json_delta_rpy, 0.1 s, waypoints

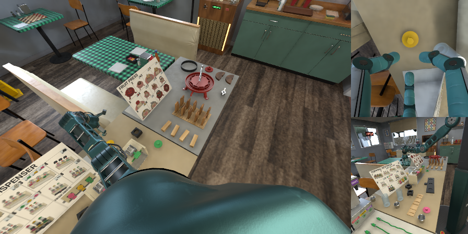R 625 218 162, 0 0 -100, -98 19 0, 40, tips 0 -28 152, 24 14 153, -25 14 153. Base. Head -25 55. Camera 95 -30 857, 52 -24 -82, -42 -91 0

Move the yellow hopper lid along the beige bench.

{"arm": {"position": {"x": 0.0, "y": 0.0, "z": -40.0}, "rotation": {"roll": 0.1, "pitch": -0.2, "yaw": 0.0}, "thumb": {"thumb_x": 0.0, "thumb_y": -0.2, "thumb_z": 0.1}, "index": {"index_x": 0.4, "index_y": 0.1, "index_z": 0.1}, "middle": {"middle_x": -0.6, "middle_y": 0.6, "middle_z": 0.2}}, "head": {"pan": -0.2, "tilt": 0.1}}
